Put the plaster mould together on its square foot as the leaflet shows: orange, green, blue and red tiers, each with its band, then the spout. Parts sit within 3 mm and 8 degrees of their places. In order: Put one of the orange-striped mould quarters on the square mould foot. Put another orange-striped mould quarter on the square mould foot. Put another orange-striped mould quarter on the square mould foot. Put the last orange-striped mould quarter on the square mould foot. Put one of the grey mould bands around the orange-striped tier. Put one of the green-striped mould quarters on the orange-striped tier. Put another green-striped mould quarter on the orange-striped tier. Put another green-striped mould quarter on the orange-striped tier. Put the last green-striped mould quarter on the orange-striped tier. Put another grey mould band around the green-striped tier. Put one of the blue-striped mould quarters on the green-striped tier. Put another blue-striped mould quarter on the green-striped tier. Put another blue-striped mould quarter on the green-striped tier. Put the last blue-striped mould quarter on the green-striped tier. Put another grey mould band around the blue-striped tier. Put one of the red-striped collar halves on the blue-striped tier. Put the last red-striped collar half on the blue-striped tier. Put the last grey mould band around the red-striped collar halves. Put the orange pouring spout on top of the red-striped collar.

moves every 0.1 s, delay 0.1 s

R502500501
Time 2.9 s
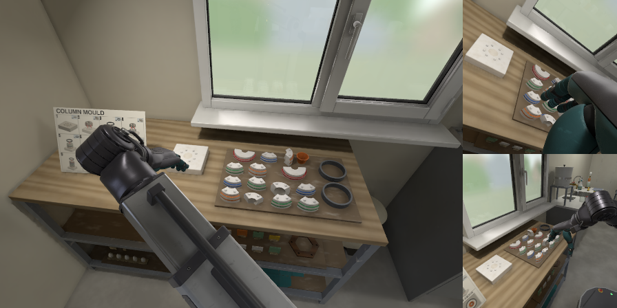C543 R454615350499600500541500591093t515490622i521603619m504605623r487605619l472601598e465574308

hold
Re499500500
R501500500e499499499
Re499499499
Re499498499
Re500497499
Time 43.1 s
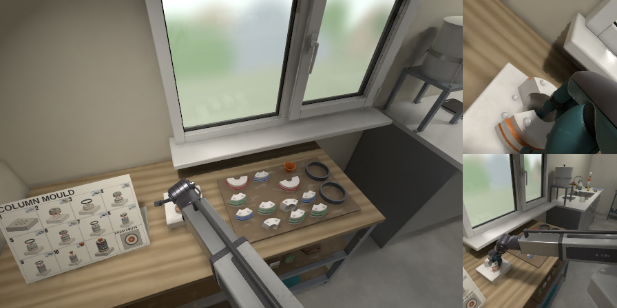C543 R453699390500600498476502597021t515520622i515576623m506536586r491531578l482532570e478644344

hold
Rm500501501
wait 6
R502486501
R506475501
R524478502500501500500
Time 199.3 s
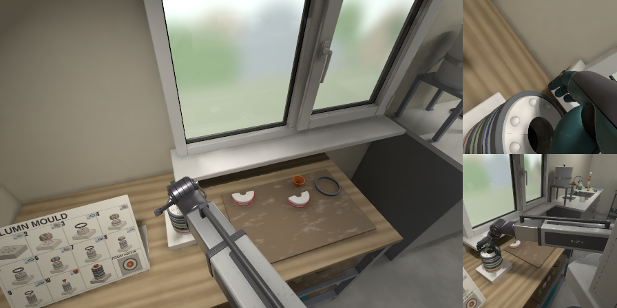C542 R453678374507600505448499585093t515472612i522621608m504622612r488622608l470616587e483626330

R502489501
R501481501
R501479500
R501481500
R502489501
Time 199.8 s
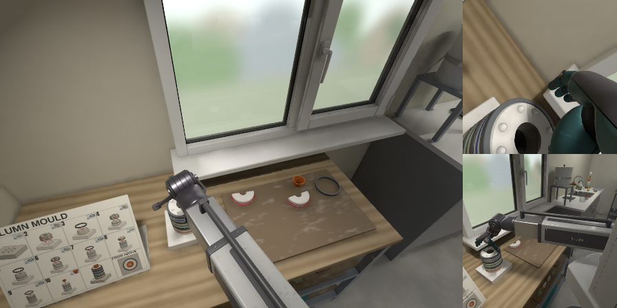C542 R453670374506600505448499585093t515472613i522621608m504622612r488622608l470617586e483621330

hold
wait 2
R501499500t500500501i499499501m500499500
Rt500504504i498495504m500487504r500493504l500499501
Rt500510508i496490508m500455506r499462509l500486511
Rt500515508i495486509m501431491r501427494l504449516
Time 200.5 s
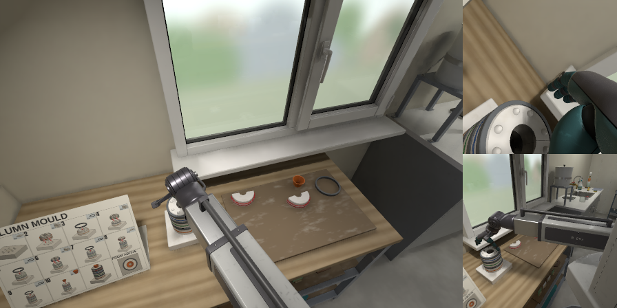C542 R453668374507600505448499585093t515474615i520618610m504614614r488618611l470616587e483618330

Rt500513505i496487506m502433473r503426474l509426496
Rt501508502i498492503m502458470r504450466l510436476
Rt500504500l508465470
Rr501494490l504489482
Rl502498496
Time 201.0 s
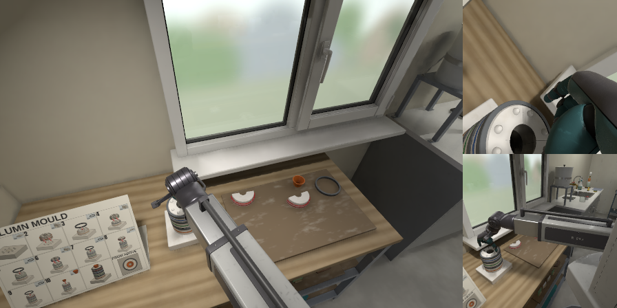C542 R453668374507600505448499585065t515490622i516604618m506537588r491533584l481533574e483618330

R507495503500501501500t500503500i500497501m500499499r501498494l501499496
R516486508500504501500t500507500i500494502
R529485514499507501500t500510500i500491503
R540492520499508501500t500511500i500492502
R546502523499507501500t500511500i500494501
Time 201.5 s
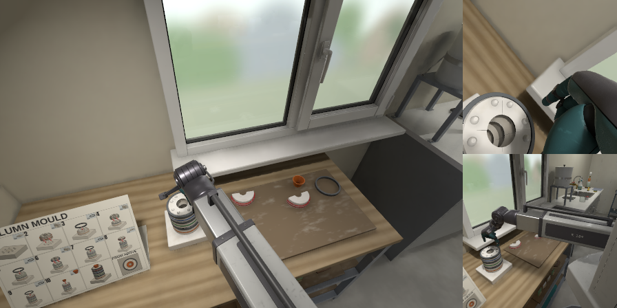C542 R462664379505600504454499589053t515498622i516596621m506536587r492532578l482532570e488615332

R547511523499507501500t500511500i500493501
R545517522499506501500t499510500i499495501
R544522521500506501500t499508500i499493501
R543525520500506501500t500506500i500492501
R542527520500505501500i500490501
